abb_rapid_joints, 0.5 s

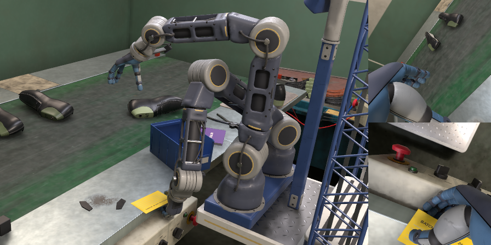R joints -53 50 23 119 -73 53 -14, 442 165 1, 81 -48 -34, -30 17 -94, 35, tips 12 15 105, 17 63 105, 3 63 105, -10 64 102. L joints 9 -8 -6 110 12 43 -22, 604 209 390, 0 0 -100, -100 0 0, 81, tips 13 10 103, 18 -89 104, 3 -89 105, -11 -90 102. Torso joints 429. Camera -235 1283 854, 46 -80 -39, -84 -53 9
T_ROB_R: MoveAbsJ [-52.5,50.0,23.1,118.7,-73.2,53.1,-14.1], vmax, fine, tool0;
T_ROB_R: g_MoveTo 35.3;
T_ROB_R: Set_thumb [12.3,15.2,104.8];
T_ROB_R: Set_index [17.3,63.0,105.4];
T_ROB_R: Set_middle [3.4,63.3,105.2];
T_ROB_R: Set_ring [-10.5,63.9,102.4];
T_ROB_L: MoveAbsJ [9.2,-7.7,-6.1,109.9,12.4,42.5,-21.9], vmax, fine, tool0;
T_ROB_L: g_MoveTo 80.6;
T_ROB_L: Set_thumb [12.6,10.3,103.3];
T_ROB_L: Set_index [17.8,-89.0,104.3];
T_ROB_L: Set_middle [3.4,-89.5,105.3];
T_ROB_L: Set_ring [-10.6,-90.1,102.1];
Set_torso [429.3];

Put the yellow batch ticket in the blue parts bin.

T_ROB_R: MoveAbsJ [-52.5,50.0,23.1,118.8,-73.2,53.0,-14.0], vmax, fine, tool0;
T_ROB_R: g_MoveTo 21.1;
T_ROB_R: Set_thumb [12.4,23.7,104.8];
T_ROB_R: Set_index [17.3,54.7,105.4];
T_ROB_R: Set_middle [3.4,55.9,105.2];
T_ROB_R: Set_ring [-10.4,56.1,102.4];
